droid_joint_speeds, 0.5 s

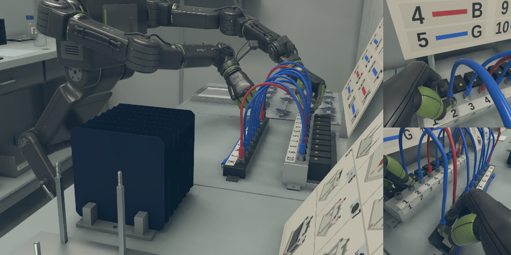R joints 75 -5 -91 73 24 -96 146, 586 80 55, 51 26 -82, 53 -84 6, 0, tips 18 38 124, 16 57 126, 7 45 63, -10 43 56, -22 42 51. L joints 88 23 -104 56 80 -26 72, 726 88 81, 17 -58 -80, -97 -25 -3, 0, tips 18 -39 123, 16 -58 125, 7 -45 63, -10 -43 56, -22 -41 51. Torso joints 371. Base. Camera 1102 -1060 391, -53 79 -31, 83 56 2

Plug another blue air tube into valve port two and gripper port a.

[0.02, 0.01, 0.02, 0.02, 0.01, -0.03, -0.02, 1.00, 0.000, 0.000, 0.000, 0.000, 0.000, 0.000, 0.000, 0.000, 0.000, 0.000, 0.000, 0.000, 0.000, 0.000, 0.000, 0.03, 0.00, 0.01, 0.01, 0.00, -0.03, 0.00, 1.00, 0.000, 0.000, 0.000, 0.000, 0.000, 0.000, 0.000, 0.000, 0.000, 0.000, 0.000, 0.000, 0.000, 0.000, 0.000, 0.000, 0.000, 0.000, 0.000]
